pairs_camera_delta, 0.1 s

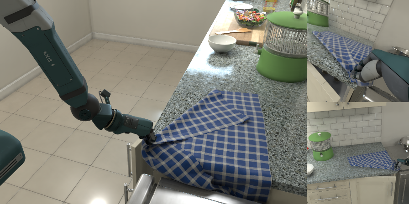R -20 114 890, 24 54 81, 95 2 -30, 0, tips 14 41 124, 22 47 125, 3 48 125. Camera 1523, 1 -84 -55

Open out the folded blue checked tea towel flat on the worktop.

position x=+6 y=-26 z=+13 rotation rx=+1.9 ry=-0.7 rz=-1.8 thumb thumb_x=+7 thumb_y=+41 thumb_z=-24 index index_x=-5 index_y=-26 index_z=-15 middle middle_x=+3 middle_y=-15 middle_z=-9
